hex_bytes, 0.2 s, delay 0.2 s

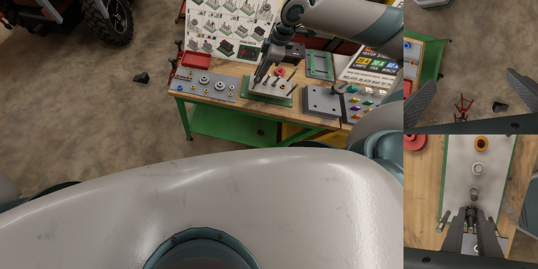R 260 476 461, -1 100 1, -24 1 -97, 19. L -369 254 489, 0 100 0, -98 0 -18, 128. Head -10 69. Camera 548, 0 93 36, 100 0 0

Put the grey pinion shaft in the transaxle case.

80A8037F4800800801BB98027FB7FE800800801000800800
